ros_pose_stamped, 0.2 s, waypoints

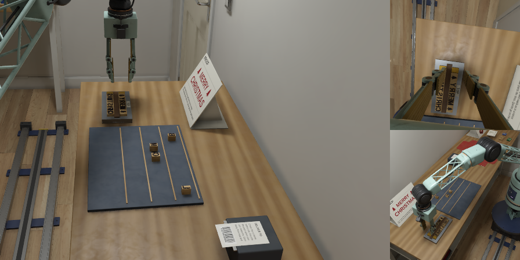R 1026 263 103, 1 0 -100, 64 -77 0, 55. Base. Camera -247 -744 820, 77 40 -51, 50 -86 7
pose: {position: {x: 1.0260, y: 0.2629, z: 0.1026}, orientation: {x: 0.940, y: 0.342, z: 0.003, w: 0.000}}
gripper: {position: 0.0546}
base: {forward: 0.0000, left: 0.0000, turn_left: 0.000}

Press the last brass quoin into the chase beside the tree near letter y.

pose: {position: {x: 1.0155, y: 0.2577, z: 0.1470}, orientation: {x: 0.938, y: 0.345, z: -0.001, w: 0.001}}
gripper: {position: 0.0804}
base: {forward: -0.0002, left: -0.0001, turn_left: 0.000}
